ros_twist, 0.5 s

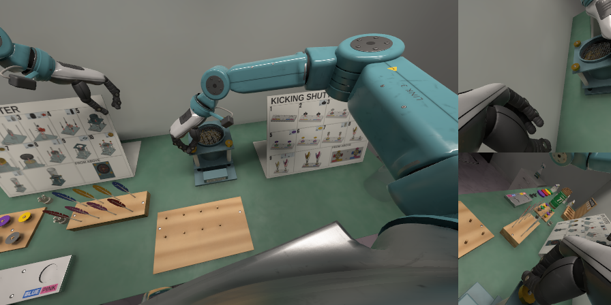R 482 -4 155, 0 1 -100, 5 100 1, 0, tips 28 53 117, 19 54 125, 3 55 125. L 634 191 253, 0 0 -100, -59 80 0, 19, tips 15 -30 125, 21 -64 126, 4 -64 125. Base. Head -19 53. Camera 153 -22 536, 57 -20 -80, -33 -95 0

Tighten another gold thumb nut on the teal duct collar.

right_twist: {linear: {x: 0.000, y: 0.000, z: 0.000}, angular: {x: 0.00, y: 0.00, z: 0.00}}
right_gripper: {position: 0.040}
right_thumb: {thumb_x: -0.019, thumb_y: -0.086, thumb_z: 0.018}
right_index: {index_x: 0.002, index_y: 0.068, index_z: 0.016}
right_middle: {middle_x: 0.000, middle_y: 0.048, middle_z: 0.008}
left_twist: {linear: {x: 0.000, y: 0.000, z: 0.000}, angular: {x: 0.00, y: 0.00, z: 0.00}}
left_gripper: {position: 0.019}
left_thumb: {thumb_x: 0.000, thumb_y: 0.000, thumb_z: 0.000}
left_index: {index_x: 0.000, index_y: 0.000, index_z: 0.000}
left_middle: {middle_x: 0.000, middle_y: 0.000, middle_z: 0.000}
cmd_vel: {linear: {x: 0.000, y: 0.000}, angular: {z: 0.000}}
head: {pan: 0.00, tilt: 0.00}
